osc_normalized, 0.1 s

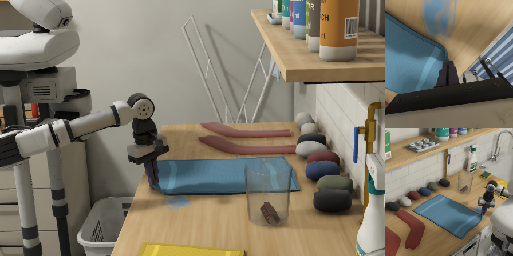R 526 -234 42, 9 9 -99, -71 -69 -13, 3. Camera 747 -1779 628, -6 96 -27, 100 6 -4

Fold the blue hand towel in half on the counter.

[0.070, -0.001, 0.123, 0.002, -0.001, -0.048, 1.00]
